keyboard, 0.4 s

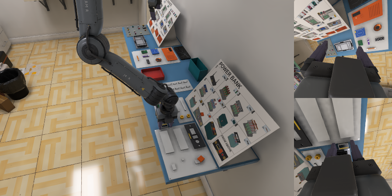R 89 776 535, 0 100 0, -97 0 -23, 46. L 59 507 1266, 17 93 32, -31 35 -88, 94. Base. Camera 1622, 0 73 68, 100 0 0

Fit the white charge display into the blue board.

R> f6
